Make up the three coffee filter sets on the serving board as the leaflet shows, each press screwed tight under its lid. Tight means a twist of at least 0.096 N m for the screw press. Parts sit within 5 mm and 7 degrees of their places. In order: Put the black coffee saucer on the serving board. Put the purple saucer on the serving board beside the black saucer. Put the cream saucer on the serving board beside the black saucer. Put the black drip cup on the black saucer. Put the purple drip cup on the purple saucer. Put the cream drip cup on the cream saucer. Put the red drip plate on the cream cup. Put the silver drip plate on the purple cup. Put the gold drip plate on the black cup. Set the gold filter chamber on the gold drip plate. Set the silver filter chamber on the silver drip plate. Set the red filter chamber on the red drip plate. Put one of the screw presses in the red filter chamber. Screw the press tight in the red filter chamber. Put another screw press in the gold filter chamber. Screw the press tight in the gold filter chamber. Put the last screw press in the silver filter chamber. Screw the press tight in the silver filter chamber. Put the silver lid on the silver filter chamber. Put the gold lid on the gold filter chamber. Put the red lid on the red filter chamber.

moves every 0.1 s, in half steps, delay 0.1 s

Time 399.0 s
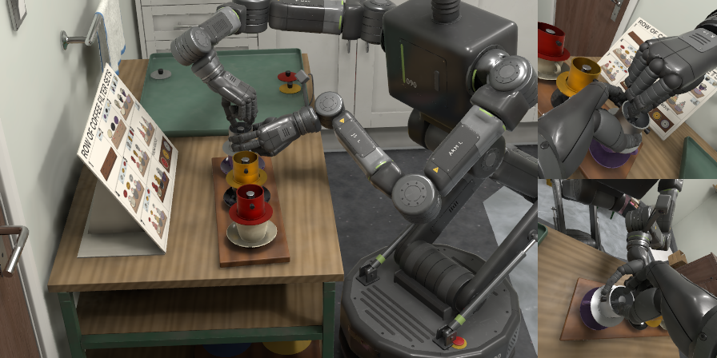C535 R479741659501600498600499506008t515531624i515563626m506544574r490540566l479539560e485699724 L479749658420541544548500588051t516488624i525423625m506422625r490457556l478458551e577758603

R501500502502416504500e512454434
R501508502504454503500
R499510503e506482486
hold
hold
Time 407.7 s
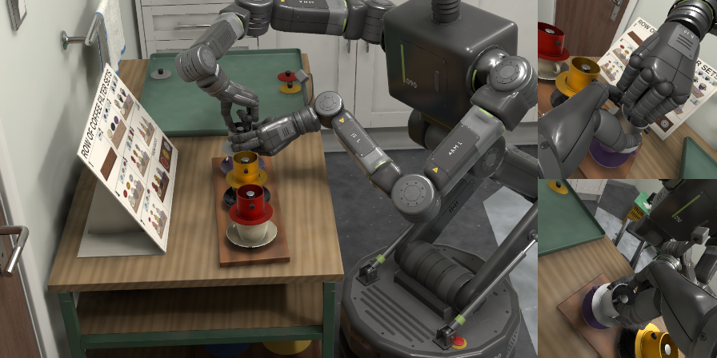C535 R479744660500600500590500543007t515530624i515560626m506543574r490541566l479539560e487694715 L479749659420541544548500588051t515487624i525422625m506422625r490457556l478458551e576758603

R502498499500544500500t501513497i502488495m500500497r500500497
R502498499500588500500t501513496i502487495l501500497e493504563
R502498499500616500500m500500497r500500497
R503498501498624501500t502512497m500500497r500500497l501501497e499494607
R504496500498624501500t503512497m500500497
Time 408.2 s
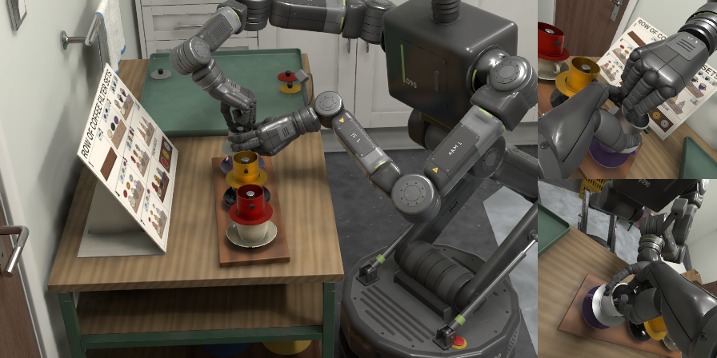C535 R479744659499600501597501478005t514532624i516559625m506544570r491540562l479539556e486694730 L479749659420541544548500588051t515487624i525422625m506422625r490457556l478458551e576758603

R504496500498624501500m500500497r499500497l500500498e515488617
R504496500497624499500m500500497r499500497l500500498
R503496501497622499500e527482601
R504496500497614499500t503513496m500500497r500501497l500501498
R504496500498602501500e529462559
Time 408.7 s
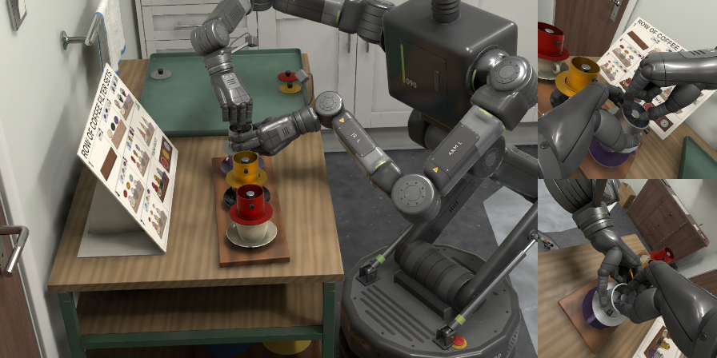C535 R479744660500600501527501404005t514532624i516559625m506544566r490541558l479540553e491690754 L479749659420541544549500587051t515488624i525422625m506422625r490457556l478458551e576759603

R504498500498592501500
R504498500498586501500t504513496m500501498r500501499l500501499e525446521
R504498500498584501500e518456508 Lt503470494i497515498
R504498500501582502500e507476496
R504498498501584502500m500500499r500501499e492506486
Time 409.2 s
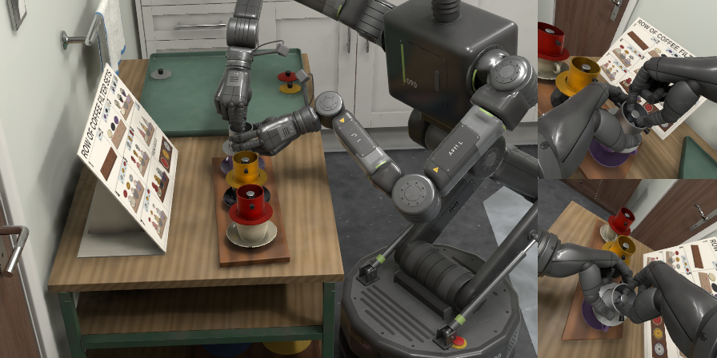C535 R479744660500600500464500407005t514532624i516560625m507545564r490542556l478541551e495681759 L479749659420540544549500587051t516488624i524423626m506422625r490457556l478458551e576758603

R502498499501586502500e482522475
R502498499500594500500e476526459
R504498500500606500500
R504498500501618502500
R506498499502624504500e486466381
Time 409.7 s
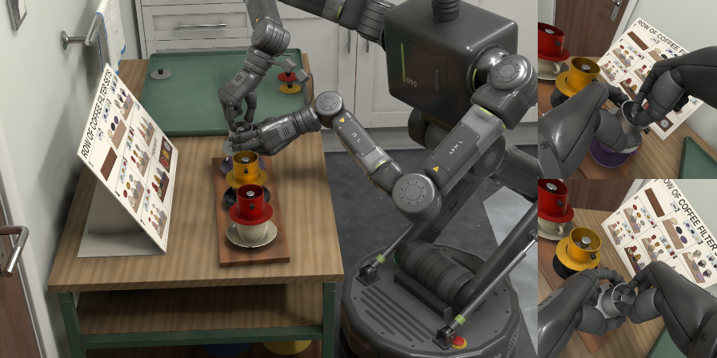C535 R479744660501600500404501471005t514533624i516560625m507545563r490542556l478541551e491683747 L479749659420541544548500587051t516488624i523423626m506422625r490457556l478458551e577758603

R504498498503626501500e495460373
R504498498503626501500
R504498500503626501500e508476384 Lt501469493i499515497
R505498502503624501500e520470389
R504498500503624501500e530460400
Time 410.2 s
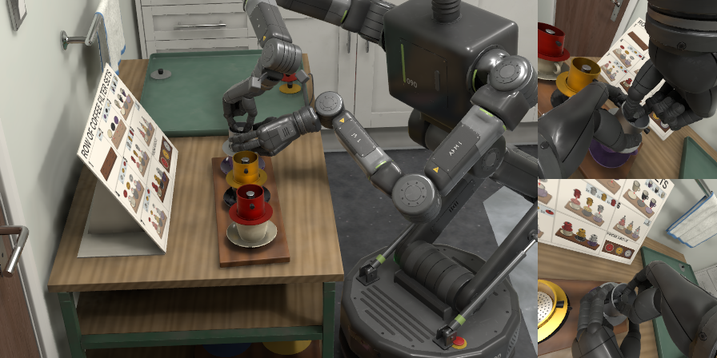C535 R479744660501600499425501567005t514533624i516560625m507545563r490542556l478541551e491676720 L479749659420541544548500588051t516488624i524423626m506422625r490457556l478458551e576758603

R504498500503624501500e530470409
R504496498503604501500e523484433
R504496498502562499500
R504498498500522500500
hold
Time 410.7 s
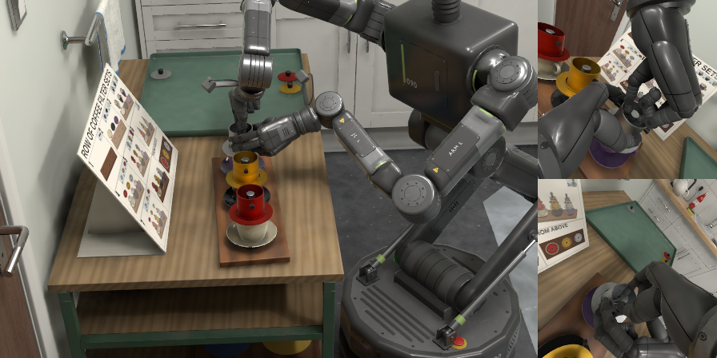C535 R479744660500600500475500597005t515533624i516560625m507545563r490542556l478541551e496672707 L479749659420541544548500588050t516487624i524423626m506422625r490457556l478458551e576758603

hold
R504496498t503510497i501490497
R504494498t501504499i500496499
R503484496t500499500i500501500
R501476497500492500500
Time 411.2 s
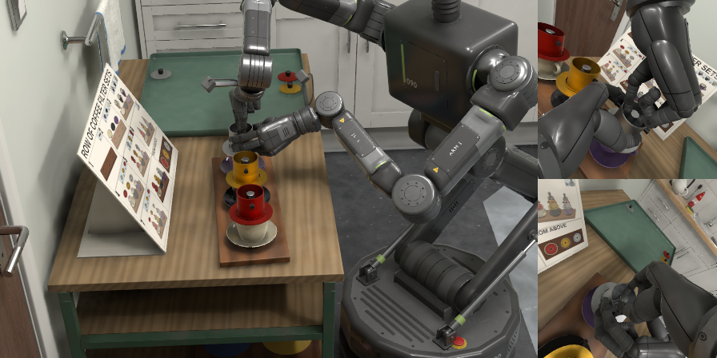C535 R479743660500600500474500597006t515532624i515562625m507545563r490542556l478541551e496672707 L479749659420541544548500587050t516487624i524422626m506422625r490457556l478458551e576758603

R502478499500454500500
R503488501500412500500t499500500
R503496501500384500500t500500501i500501500m500501503r500500503l500499502e497480565
R503498501500376500500t500499500m500499504r500499504l501498505
R503498501500374500500t500499500m500499508r500498507l500499504e496490593
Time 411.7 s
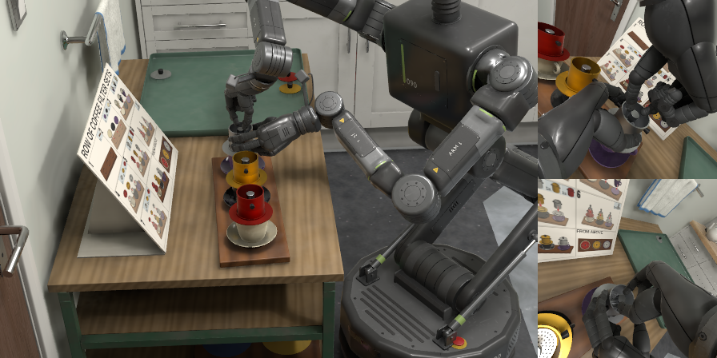C535 R479741659501600500413500550007t515532624i516562625m507544566r490542559l479540554e496667718 L479749659420541544548500587050t515487624i524422626m506421625r490457556l478458551e576758603

R504498498500374500500t500499500m500500505r500500504
R502498499500376500500i499501500m500500504r500500504l500500502
R503498501500374500500m500500502r500500502e494538624
R501498502498378501500m500500502
R503496501498384501500m500500502r500500502l500500502e506544608
